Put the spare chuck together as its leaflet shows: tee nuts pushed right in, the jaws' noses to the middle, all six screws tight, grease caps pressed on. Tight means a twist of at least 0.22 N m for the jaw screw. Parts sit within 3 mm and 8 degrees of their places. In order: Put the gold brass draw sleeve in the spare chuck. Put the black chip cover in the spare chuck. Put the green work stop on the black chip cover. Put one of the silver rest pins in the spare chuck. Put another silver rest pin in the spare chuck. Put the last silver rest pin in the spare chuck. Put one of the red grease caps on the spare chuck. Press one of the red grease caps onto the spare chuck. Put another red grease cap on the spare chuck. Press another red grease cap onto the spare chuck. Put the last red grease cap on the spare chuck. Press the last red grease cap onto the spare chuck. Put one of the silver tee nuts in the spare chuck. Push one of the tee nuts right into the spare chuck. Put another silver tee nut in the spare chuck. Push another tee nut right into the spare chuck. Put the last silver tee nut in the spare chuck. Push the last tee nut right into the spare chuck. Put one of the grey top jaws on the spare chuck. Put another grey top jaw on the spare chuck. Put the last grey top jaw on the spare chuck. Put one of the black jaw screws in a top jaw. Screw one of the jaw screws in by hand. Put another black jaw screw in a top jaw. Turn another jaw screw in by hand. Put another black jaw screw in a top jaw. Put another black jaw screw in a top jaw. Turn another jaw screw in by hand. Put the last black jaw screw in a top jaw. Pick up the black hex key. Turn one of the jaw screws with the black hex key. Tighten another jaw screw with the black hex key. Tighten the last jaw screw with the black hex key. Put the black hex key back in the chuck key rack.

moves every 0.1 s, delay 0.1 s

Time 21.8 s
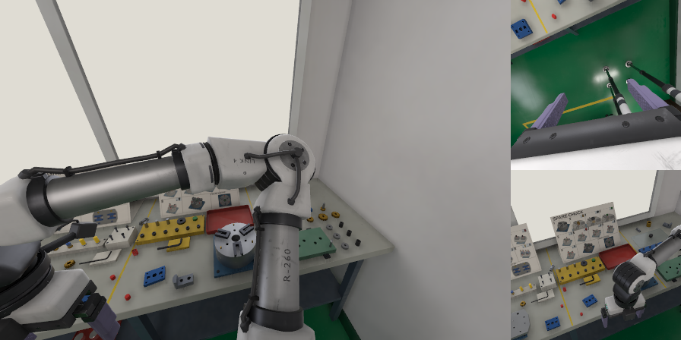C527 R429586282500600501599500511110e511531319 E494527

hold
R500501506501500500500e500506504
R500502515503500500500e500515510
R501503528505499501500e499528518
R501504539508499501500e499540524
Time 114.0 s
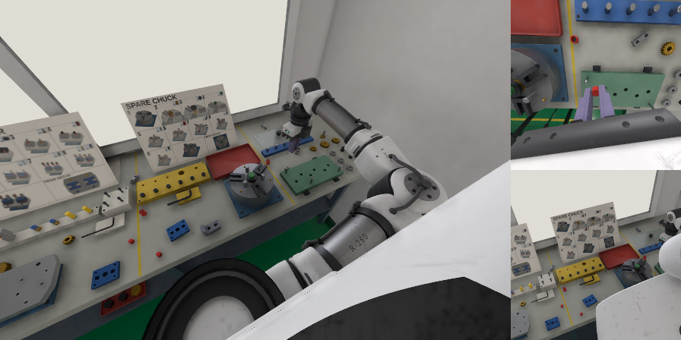C549 R535614377500600501572500570013e570568293 E474549

R475499470499485501500
R475499470499484501500
R475499470499485500500e505500490
R476500472500485500500
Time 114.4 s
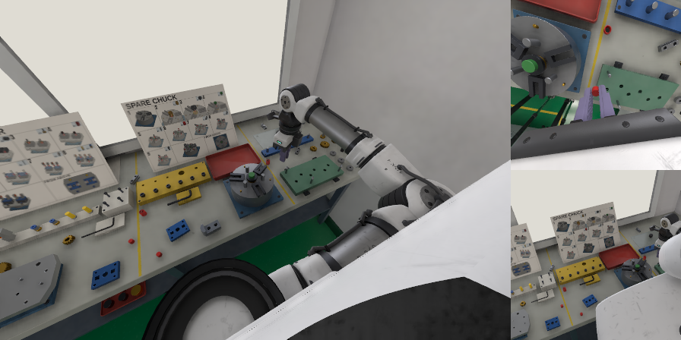C549 R524613365499600501554500584013e573568288 E474549

R478501474500485500500
R482505479499488501500
R486510484499493500500e502503497
R492516491499496500500
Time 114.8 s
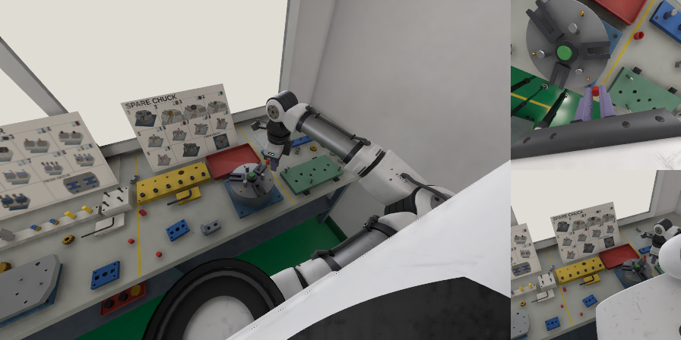C549 R515614355499600500538500593013e574569286 E474549

R497518496
R499515499500500501500
R500510500
hold
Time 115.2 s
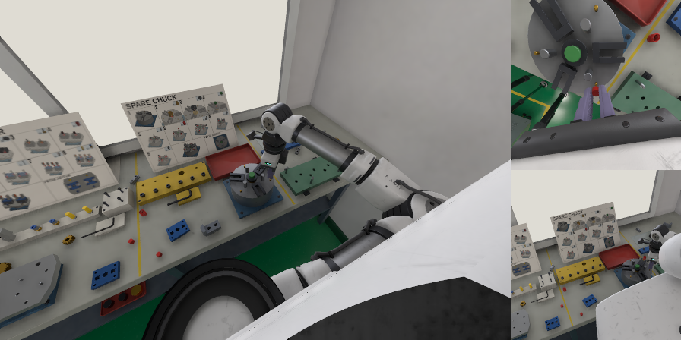C549 R514621353499600500536500593013e574573286 E474549

hold
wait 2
R499501501
R498502501
R498503501
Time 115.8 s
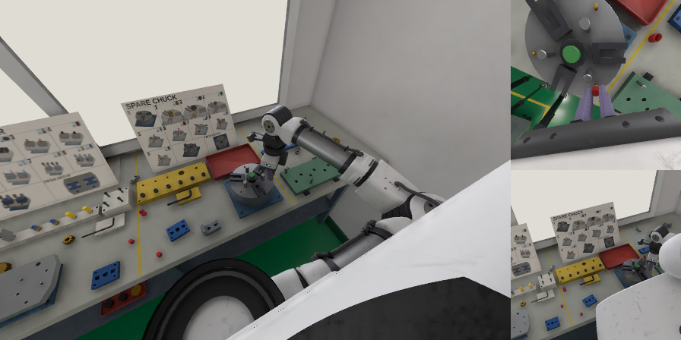C549 R513622353499600500536500593013e574573286 E474549

R499504501
R500504500
R500504500
R500504500
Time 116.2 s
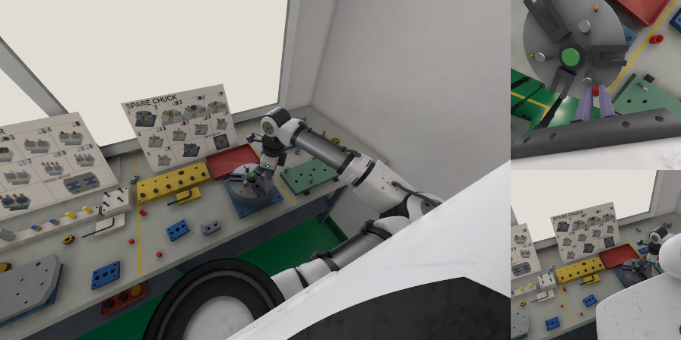C549 R513623353499600500536500593013e574574286 E474549

R500504500
R500504500
R500506500
R500507500
R500509500
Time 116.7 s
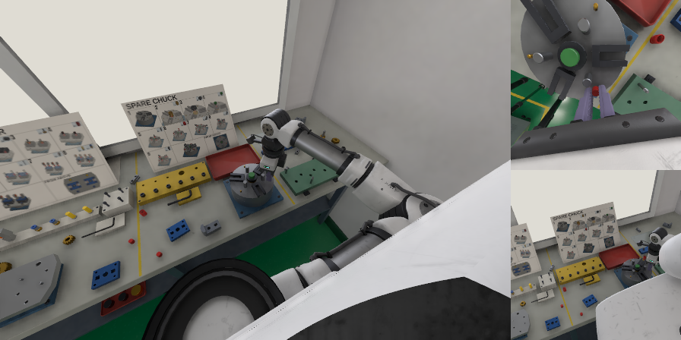C549 R513624354499600501536500593013e574575287 E474549

R500510500
R500511500
hold
hold
